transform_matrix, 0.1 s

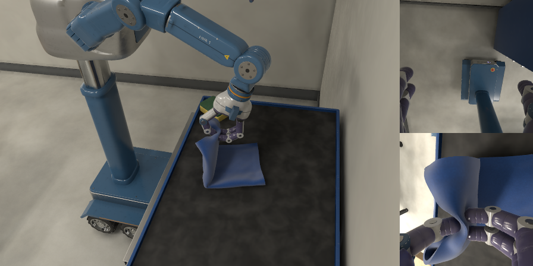R 559 -449 115, -37 -9 -92, 90 22 -38, 2, tips 0 -14 130, 12 6 129, -12 5 129. L 546 225 247, 0 0 -100, 0 -100 0, 126, tips 0 75 145, 12 -74 147, -12 -74 147. Camera 755 -1120 766, -25 70 -67, 96 27 -8
right matrix: -0.238 0.897 -0.372 0.559 0.971 0.219 -0.094 -0.449 -0.003 -0.384 -0.923 0.115; gripper: 0.002; thumb: 0.000 -0.014 0.130; index: 0.012 0.006 0.129; middle: -0.012 0.005 0.129
left matrix: 1.000 0.000 -0.001 0.546 0.000 -1.000 0.001 0.225 -0.001 -0.001 -1.000 0.247; gripper: 0.126; thumb: 0.000 0.075 0.145; index: 0.012 -0.074 0.147; middle: -0.012 -0.074 0.147

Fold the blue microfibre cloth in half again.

right matrix: -0.239 0.884 -0.401 0.578 0.971 0.215 -0.105 -0.443 -0.006 -0.415 -0.910 0.103; gripper: 0.000; thumb: 0.000 0.000 0.121; index: 0.012 -0.003 0.124; middle: -0.012 -0.004 0.125
left matrix: 1.000 0.000 -0.001 0.547 0.000 -1.000 0.000 0.225 -0.001 0.000 -1.000 0.246
